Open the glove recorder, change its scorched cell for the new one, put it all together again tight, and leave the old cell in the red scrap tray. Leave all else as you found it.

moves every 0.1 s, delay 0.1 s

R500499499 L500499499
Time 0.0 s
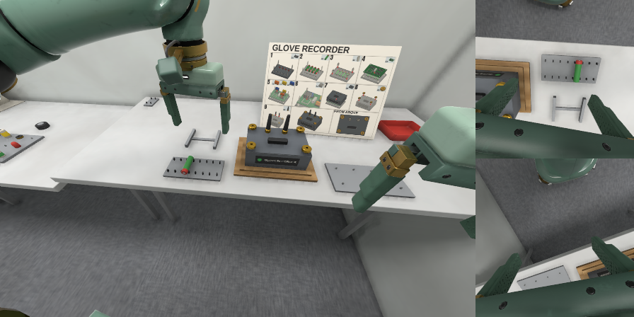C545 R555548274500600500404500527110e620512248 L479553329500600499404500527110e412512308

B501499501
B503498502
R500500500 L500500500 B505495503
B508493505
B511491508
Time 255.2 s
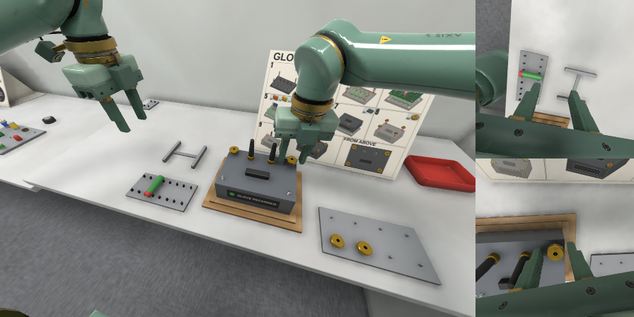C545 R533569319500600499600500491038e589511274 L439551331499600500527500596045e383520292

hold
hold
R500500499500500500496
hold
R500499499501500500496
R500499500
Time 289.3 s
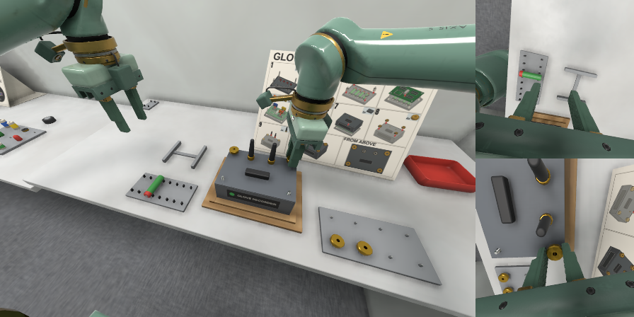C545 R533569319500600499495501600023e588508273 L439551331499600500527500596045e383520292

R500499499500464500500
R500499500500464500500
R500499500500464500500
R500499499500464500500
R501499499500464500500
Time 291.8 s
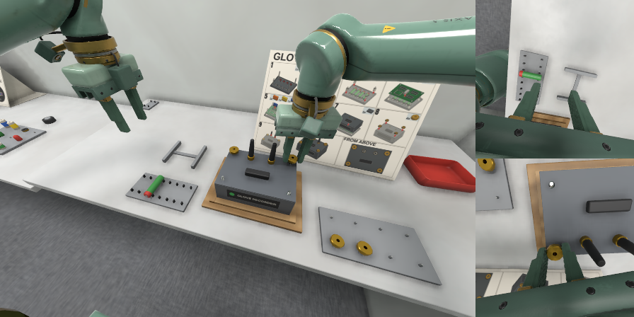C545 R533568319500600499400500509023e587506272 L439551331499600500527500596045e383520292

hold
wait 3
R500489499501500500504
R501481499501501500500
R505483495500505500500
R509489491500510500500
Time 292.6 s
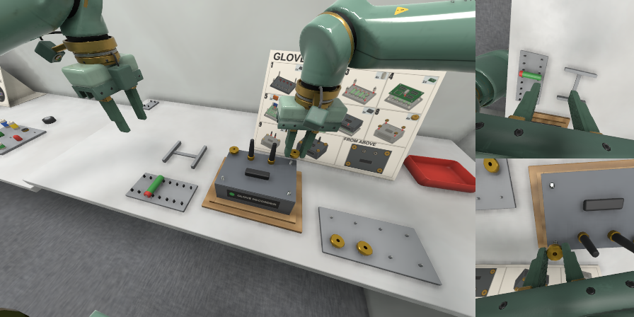C545 R534562319500600500401500512023e588503270 L439551331499600500527500596045e383520292

R513495488500513500500
R514500486500514500500
R515502486500515500500
R515502486500515500500
R515501486500515500500
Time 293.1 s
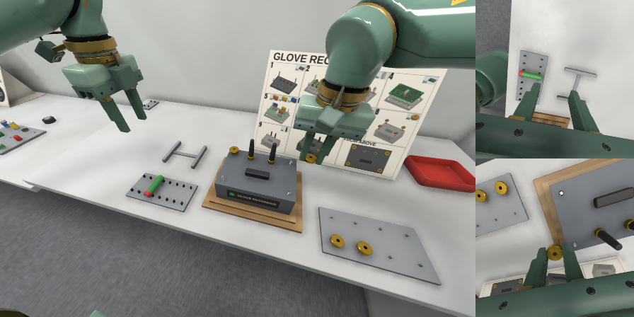C545 R541562312500600501407500536023e595502266 L439551331499600500527500596045e383520292

R515501486499515499500
R515502486499515499500
R515502486500516500500
R515502486500516500500
R515502487500515500500
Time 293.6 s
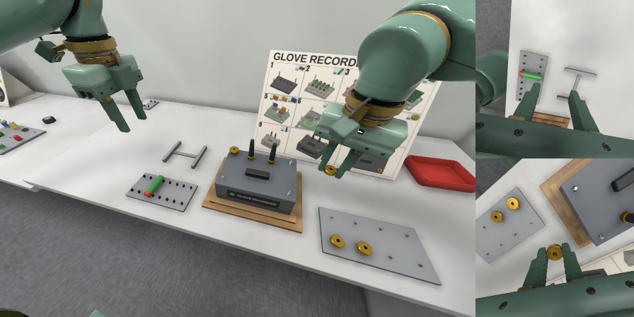C545 R550563304501600501423500564023e605503258 L439551331499600500527500596045e383520292

R514504487500515500500
R513507486500515500500
R513508486499515500500
R513509486499515500500
R513510486500515500500
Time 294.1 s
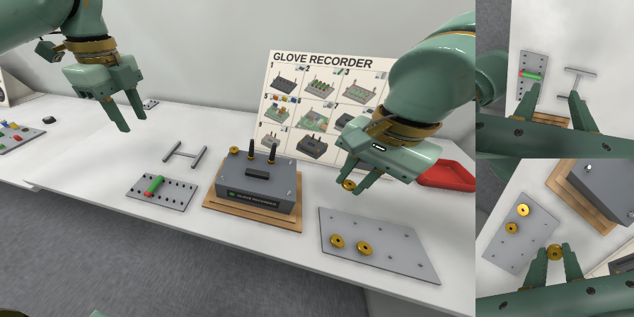C545 R557567298500600500443500582023e612506252 L439551331499600500527500596045e383520292

R513509486500515500500
R513509486500515500500
R512510486500514500500
R511514488500512500500
R508518491500510500500
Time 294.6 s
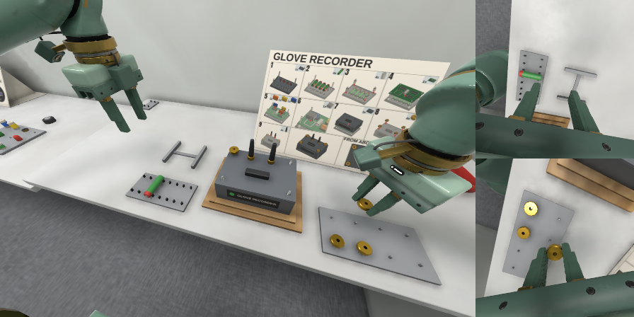C545 R564573290500600500468500595023e619510245 L439551331499600500527500596045e383520292

R504520494500506500500
R502519497
R500511499
hold
hold
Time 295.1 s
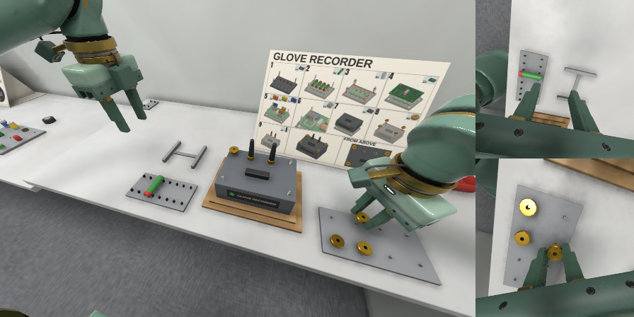C545 R566581288500600500475500597023e622516244 L439551331499600500527500596045e383520292

hold
R500500500
R500501500
R500502499
R501502499
R501503500
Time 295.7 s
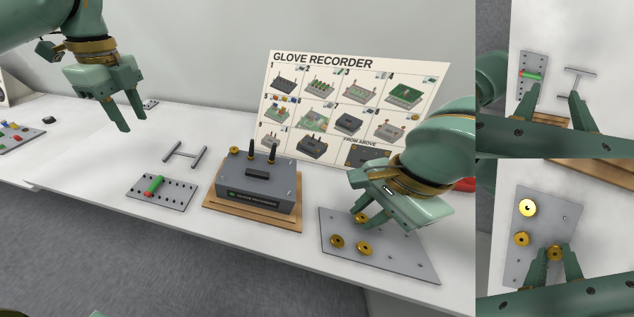C545 R566582288500600500475500597023e622516244 L439551331499600500527500596045e383520292

R500504500499500499500
R500503500
R500503500
R500503500
R500503500
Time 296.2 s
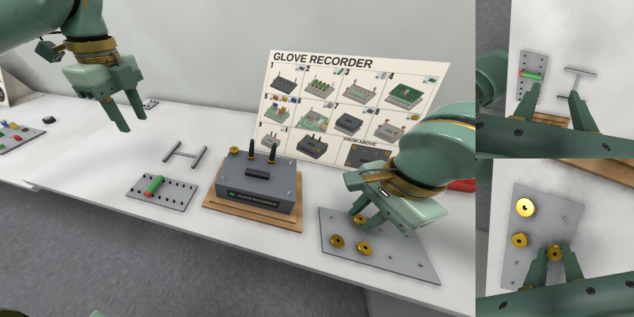C545 R566585288501600499475501597023e622517245 L439551331499600500527500596045e383520292

R500504500
R500504499
R500503499
R500503499
R500503500
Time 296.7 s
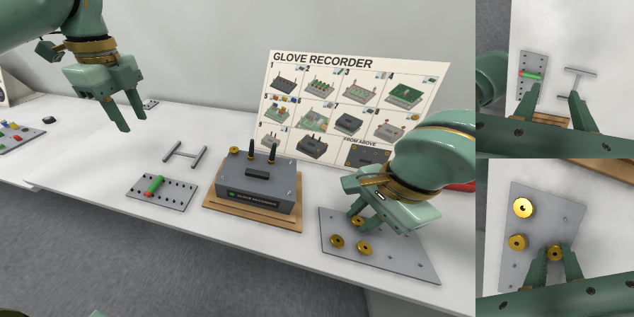C545 R566587289501600499475501597023e622518245 L439551331499600500527500596045e383520292

R500499500
hold
hold
hold
hold
hold
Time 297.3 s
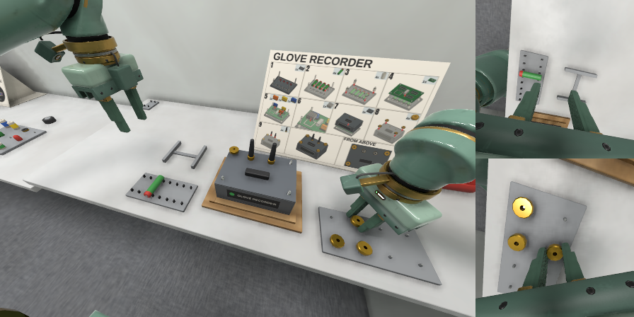C545 R566587289501600499475501597023e622518245 L439551331499600500527500596045e383520292

R500500499500500500515
hold
hold
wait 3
R500491500
R499482500
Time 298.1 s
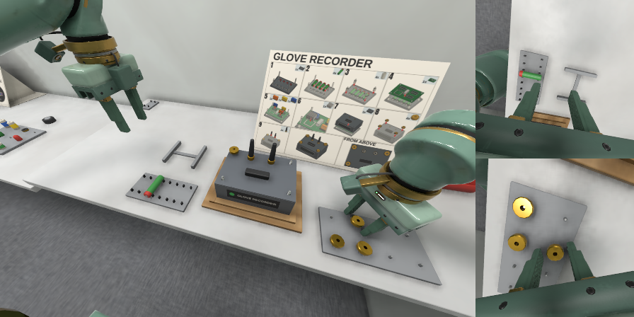C545 R566587289501600499475501597038e622518245 L439551331499600500527500596045e383520292

R498474500501501500500
R496469502501502501500
R489471507500506501500
R481475511499509500500
R477476513500511499500
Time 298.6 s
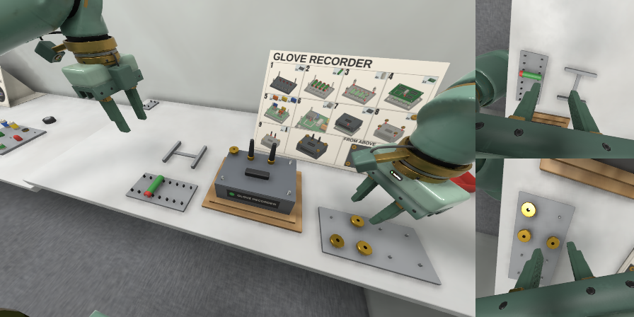C545 R562572291500600500481500598038e618510247 L439550331499600500527500596045e383520292

R476477514500511500500
R476477513500511500500
R475477514500511500500
R475478514500512500500
R476479514501512500500
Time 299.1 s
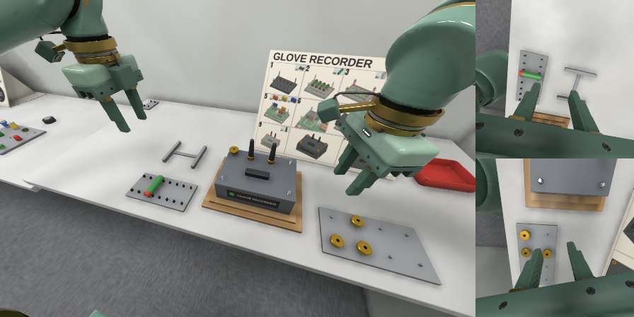C545 R550560298501600499501501600038e608504255 L439551331499600500527500596045e383520292

R475480514501511501500
R474482514500511501500
R472489516500511500500
R470495517501511500500
R470498517501511500500
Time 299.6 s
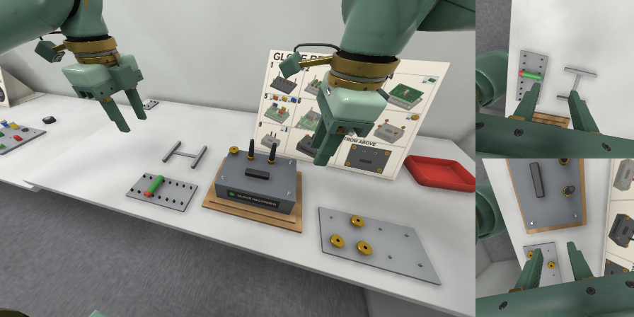C545 R536551306500600499523501597038e594499264 L439551331499600500527500596045e383520292

R470499517501511500500
R469500518501510500500
R469500518500510500500
R470500518500511501500
R470500518501511501500
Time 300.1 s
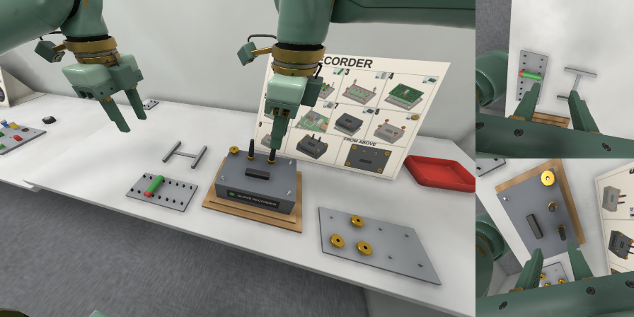C545 R517550317501600499545501589038e572500274 L439551331499600500527500596045e383520292

R470500518501511500500
R470500517501511500500
R471501517501510500500
R475505515501509500500
R484516510501506500500
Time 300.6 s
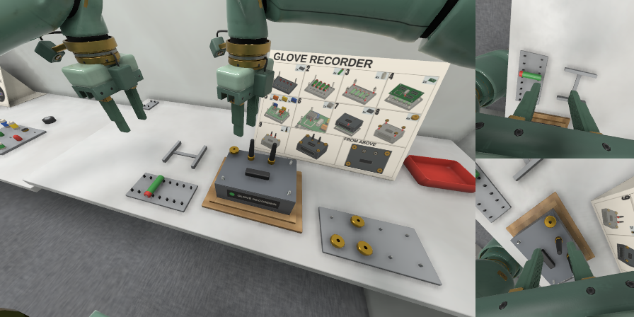C545 R501551327500600499562501578038e551503278 L439551331499600500527500596045e383520292

R494528505
R499533502
R501533501
R501527500
R500520499
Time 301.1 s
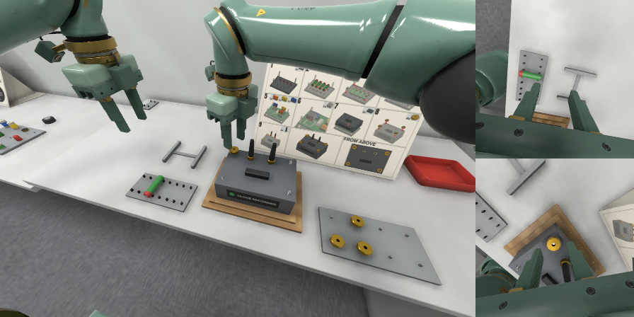C545 R498565329500600499565500576038e551511281 L439551331499600500527500596045e383520292

R500510499
hold
hold
R499500498500501500495
hold
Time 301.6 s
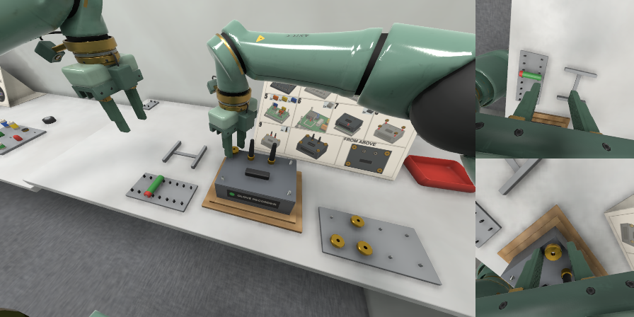C545 R498570329500600499565500576038e552513282 L439551331499600500527500596045e383520292

hold
R499499499
hold
hold
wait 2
R500500499500500500496
